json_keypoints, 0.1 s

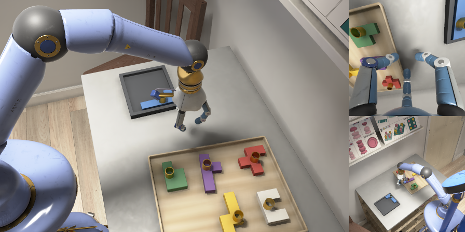R 572 128 110, 0 0 -100, 68 74 1, 41, tips 0 -28 146, 25 14 146, -25 15 146. Base. Camera 393 -410 864, 15 59 -79, 97 -24 1
{"arm": {"points": [571.7, 128.1, 230.1, 551.5, 106.0, 110.0, 592.9, 150.9, 110.3], "thumb": [0.0, -28.3, 146.1], "index": [24.7, 14.3, 146.5], "middle": [-24.9, 14.7, 146.1]}, "base": [0.0, 0.0, 0.000]}

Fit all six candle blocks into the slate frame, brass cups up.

{"arm": {"points": [579.1, 98.6, 227.9, 562.3, 73.6, 107.7, 596.8, 124.5, 108.0], "thumb": [0.0, -28.4, 146.2], "index": [24.3, 14.0, 146.0], "middle": [-25.2, 14.9, 146.2]}}
